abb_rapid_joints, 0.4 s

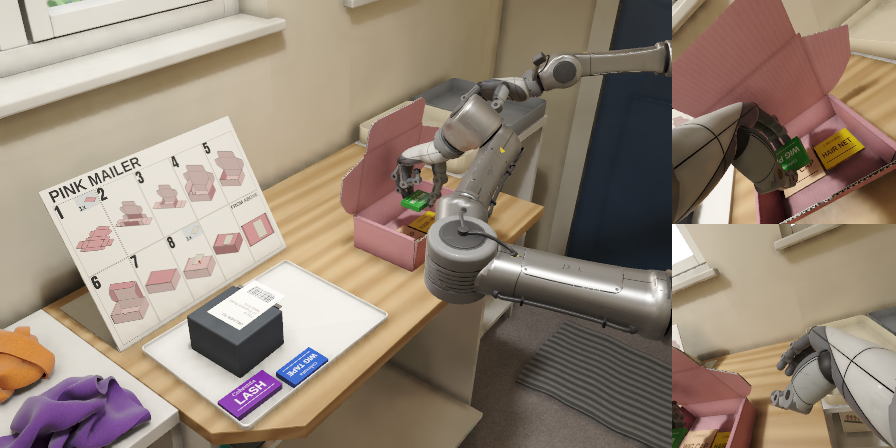R joints 90 85 -92 92 -64 21 -127, 722 -285 987, 27 74 -62, 94 -34 0, 32, tips 15 26 134, 25 75 135, 6 74 136, -11 75 131. L joints 85 36 -64 102 55 -88 75, 703 -7 915, 2 0 -100, -100 9 -2, 41, tips 14 -22 134, 26 -79 135, 7 -79 135, -11 -47 60. Torso joints 521. Base. Camera 169 1099 1591, 48 -71 -52, -83 -56 0
T_ROB_R: MoveAbsJ [90.2,85.4,-91.9,91.5,-63.8,21.2,-127.0], vmax, fine, tool0;
T_ROB_R: g_MoveTo 31.9;
T_ROB_R: Set_thumb [14.6,26.5,134.3];
T_ROB_R: Set_index [24.8,74.7,135.5];
T_ROB_R: Set_middle [6.2,74.5,135.6];
T_ROB_R: Set_ring [-10.8,75.0,131.0];
T_ROB_L: MoveAbsJ [84.9,35.6,-64.3,101.6,55.0,-88.3,75.3], vmax, fine, tool0;
T_ROB_L: g_MoveTo 40.5;
T_ROB_L: Set_thumb [13.9,-22.1,133.6];
T_ROB_L: Set_index [25.9,-78.8,135.0];
T_ROB_L: Set_middle [7.0,-78.8,135.1];
T_ROB_L: Set_ring [-10.8,-46.9,60.2];
Set_torso [520.6];
Set_base [0.0,0.0,0.0];

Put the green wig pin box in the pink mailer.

T_ROB_R: MoveAbsJ [90.6,85.4,-91.9,91.4,-63.9,21.6,-126.7], vmax, fine, tool0;
T_ROB_R: g_MoveTo 32.1;
T_ROB_R: Set_thumb [14.8,26.5,134.3];
T_ROB_R: Set_index [24.3,75.0,135.3];
T_ROB_R: Set_middle [6.1,74.5,135.8];
T_ROB_L: MoveAbsJ [84.8,26.6,-68.1,94.2,50.5,-86.0,78.0], vmax, fine, tool0;
T_ROB_L: g_MoveTo 25.5;
T_ROB_L: Set_thumb [14.6,-32.9,131.9];
T_ROB_L: Set_index [25.3,-73.0,134.0];
T_ROB_L: Set_middle [6.7,-72.9,133.7];
T_ROB_L: Set_ring [-10.7,-46.2,60.5];
Set_torso [516.9];
Set_base [0.0,-0.1,0.0];
